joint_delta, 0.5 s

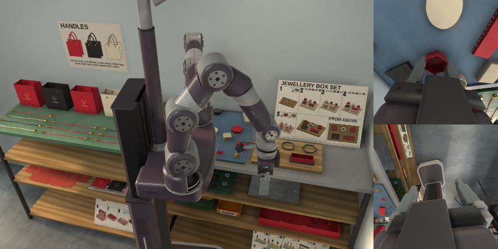R joints -15 4 22 124 0 31 15, 329 -117 251, 0 0 -100, 0 -100 0, 94. L joints 99 68 -11 117 -3 6 -128, 3 549 29, -1 0 -100, -52 -85 0, 48. Torso joints 780. Base. Camera 245 -1033 1122, -15 81 -57, 99 15 -6

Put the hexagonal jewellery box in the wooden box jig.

R500500500500500500499500 L498463498523505516497495 B500500500
